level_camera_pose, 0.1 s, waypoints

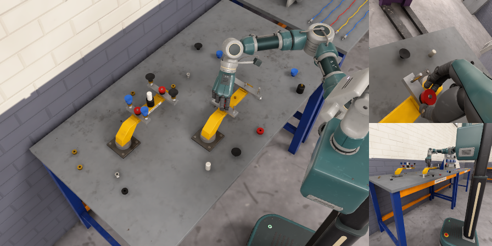R 146 1161 919, 0 100 0, -29 0 -96, 28, tips 15 25 124, 24 68 125, 7 68 125, -10 40 66, -22 39 59. Base. Camera 2155, -1 82 58, 100 2 0
R537790480500600500471500404028t500500500i500500500m500500500r500500500l500500500 B500500500

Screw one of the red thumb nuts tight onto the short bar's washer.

R536790480500600500471500404020t500504500i500496500m500495500 B500500501
